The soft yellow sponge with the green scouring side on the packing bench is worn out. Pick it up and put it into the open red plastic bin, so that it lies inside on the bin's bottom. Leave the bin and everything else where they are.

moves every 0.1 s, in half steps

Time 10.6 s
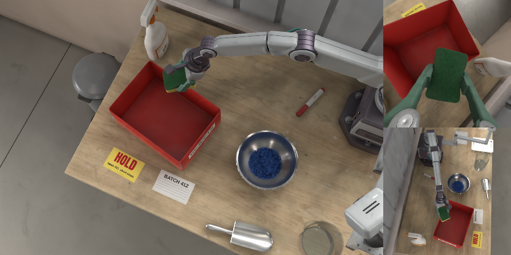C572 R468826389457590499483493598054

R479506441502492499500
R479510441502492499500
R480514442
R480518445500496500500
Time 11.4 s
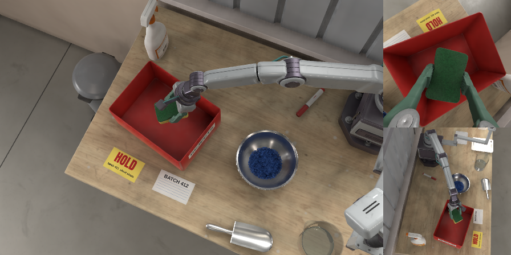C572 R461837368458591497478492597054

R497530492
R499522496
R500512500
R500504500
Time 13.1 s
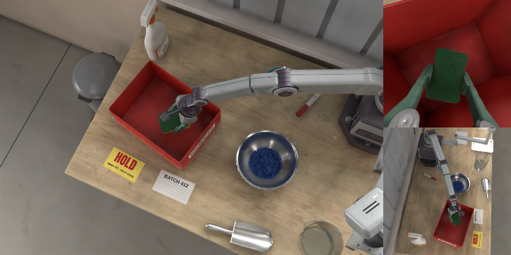C572 R461860367458591497478493597054

R498544501
R500544500
R500542500
R499536498
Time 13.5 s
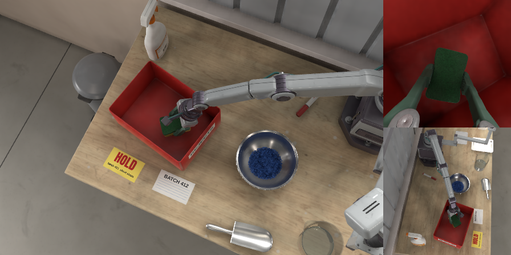C572 R461870368458591497478493597054

R497530500
R499524498
R500516500
R500508500
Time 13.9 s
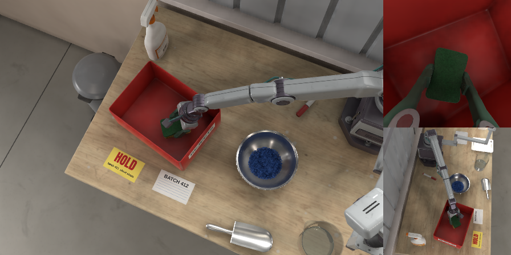C572 R461874367458591497478493597054

hold
hold
hold
R500498500500500500536
hold
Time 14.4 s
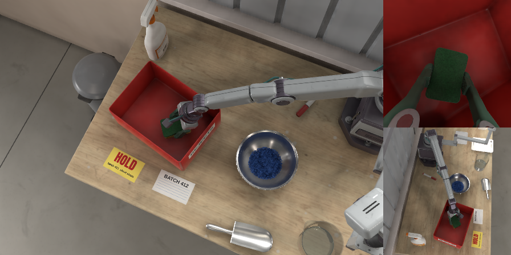C572 R461874367458591497478493597066

R500500500
hold
hold
hold
R500496500
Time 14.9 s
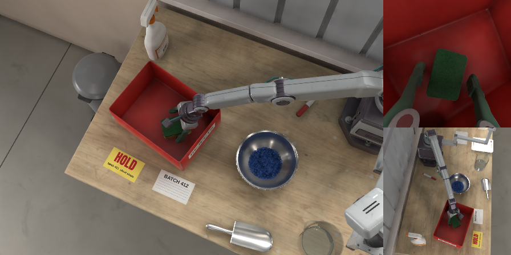C572 R461874367458591497478493597090

R499488498
R499478498
R502468499
R503456500
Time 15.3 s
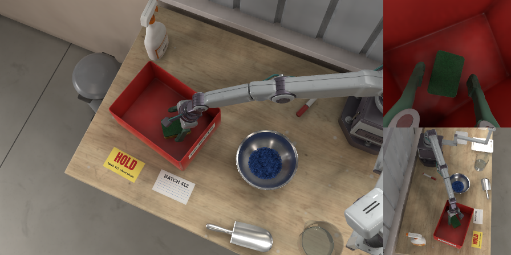C572 R461870367458591497478493597090

R504446499
R504442499
R503442500
R504444502
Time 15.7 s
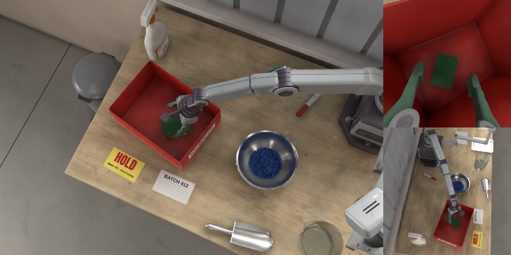C572 R462858367458591497478493597090

R504444502
R506444501
R507442500
R510442500
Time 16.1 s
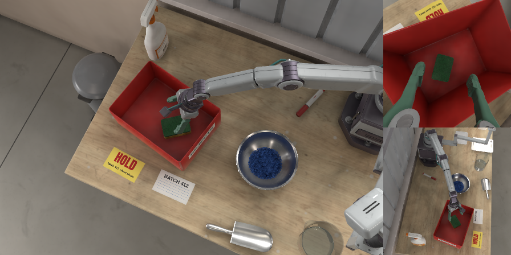C572 R463846367458591497478493597090

R513444501
R514444502
R516444501
R517444500
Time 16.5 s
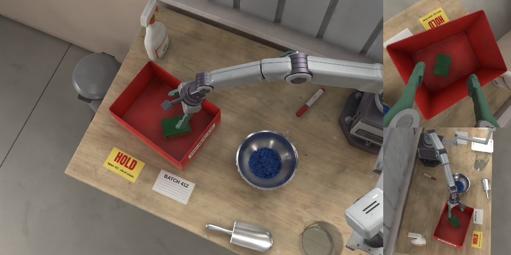C572 R466835368458591497478493597090

R519444499
R519450499
R517460500
R514470502
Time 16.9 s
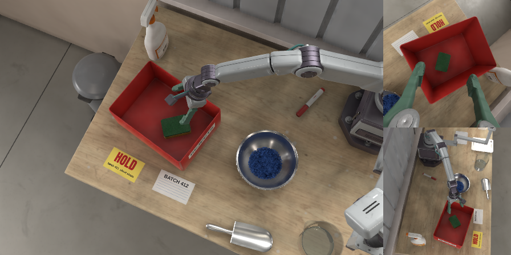C572 R470822368458591497478493597090

R512478503
R507486503
hold
hold
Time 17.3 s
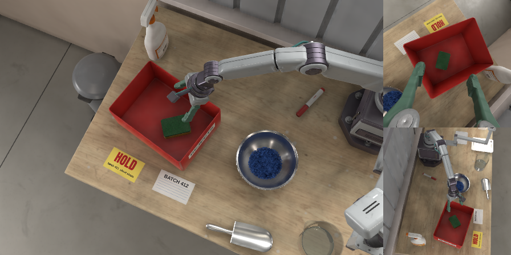C572 R472819368458591497478493597090

hold
hold
hold
hold
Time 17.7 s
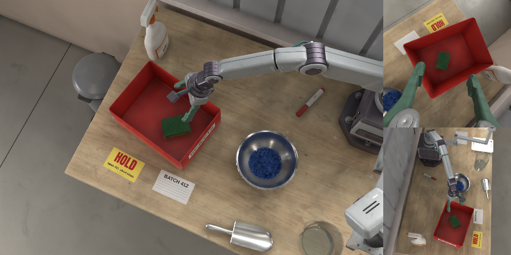C572 R472819368458591497478493597090

hold
hold
hold
hold
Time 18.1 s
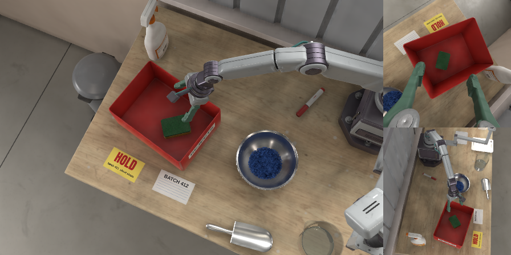C572 R472819368458591497478493597090

done
